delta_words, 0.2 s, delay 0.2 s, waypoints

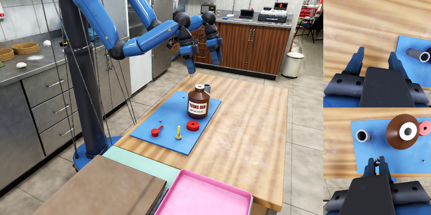R 146 384 1020, 25 96 -9, -33 0 -94, 13. L 307 395 1192, 30 94 -17, -48 0 -88, 60. Base. Camera 578, 0 50 87, 100 -1 0

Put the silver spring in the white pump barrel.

R right 22 up 10 near 82 cw 14 close 7 L right 0 tipaway 0
